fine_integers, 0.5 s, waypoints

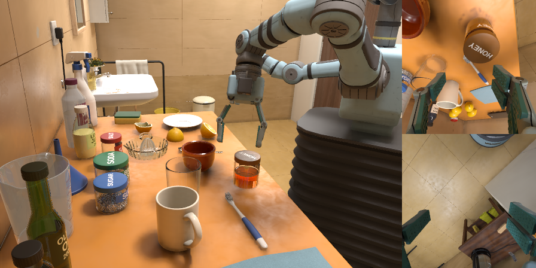R 553 -212 24, 0 0 -100, 0 100 0, 120. L 253 454 132, -13 44 -89, -95 -32 -2, 79. Camera -33 1104 419, 48 -80 -37, -85 -52 2
55259,-21235,2393,8,-31405,7,11995,25326,45444,13161,-22806,16223,5341,7867

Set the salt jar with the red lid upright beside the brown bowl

55270,-21205,2401,0,-31401,15,12000,34123,51273,16724,-25033,11907,-1584,7867
